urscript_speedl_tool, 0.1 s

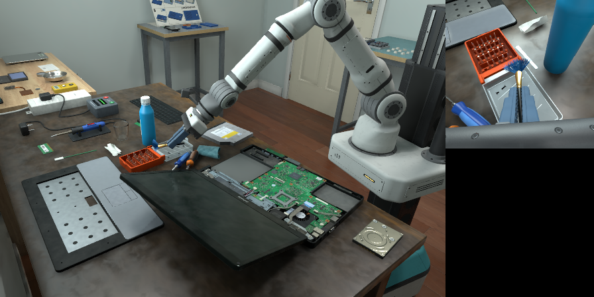R -148 516 948, -72 67 -19, -25 0 97, 6. Base. Camera 546, 1 49 87, 100 -2 0

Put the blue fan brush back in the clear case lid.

speedl(in_tool([0.000, -0.005, 0.001, 0.00, 0.00, 0.00]), a=5)
rq_move(214)
set_base([0.000, 0.000, 0.00])
